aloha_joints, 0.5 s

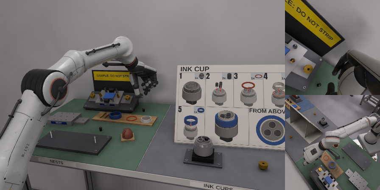R joints -13 37 52 -29 63 -15, 836 152 958, 4 -18 -98, 98 20 0, 13, tips 24 43 154, 24 91 157, 9 62 106, -14 57 94, -30 55 85. Torso joints 326. Camera -6 -560 1350, 72 62 -33, 64 -77 -6
[-0.230, 0.652, 0.901, -0.501, 1.107, -0.268, 0.09, 0.024, 0.043, 0.154, 0.024, 0.091, 0.157, 0.009, 0.062, 0.106, -0.014, 0.057, 0.094, -0.030, 0.055, 0.085, 0.326]

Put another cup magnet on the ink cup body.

[-0.231, 0.639, 0.952, -0.493, 1.063, -0.243, 0.09, 0.024, 0.042, 0.154, 0.024, 0.091, 0.157, 0.009, 0.062, 0.106, -0.014, 0.057, 0.094, -0.029, 0.056, 0.084, 0.326]
